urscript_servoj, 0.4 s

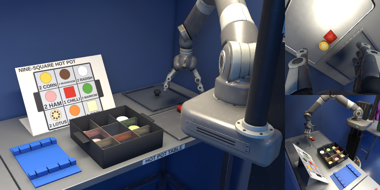R joints 50 56 13 79 -29 55 -76, 547 -433 122, 0 0 -100, 88 48 0, 152, tips 0 -92 176, 30 83 180, 0 89 178, -30 84 180. Torso joints 925. Base. Camera -329 878 725, 61 -70 -38, -75 -67 3
servoj([0.8662, 0.9696, 0.2204, 1.3734, -0.5081, 0.9634, -1.3219])
rq_move(0)
set_thumb([0.000, -0.092, 0.176])
set_index([0.030, 0.083, 0.180])
set_middle([0.000, 0.089, 0.178])
set_ring([-0.030, 0.084, 0.180])
set_torso([0.925])
set_base([0.000, 0.000, 0.0000])

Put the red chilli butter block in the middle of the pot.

rq_move(106)
set_thumb([0.000, -0.028, 0.189])
set_index([0.030, 0.052, 0.190])
set_middle([0.000, 0.054, 0.190])
set_ring([-0.030, 0.057, 0.189])
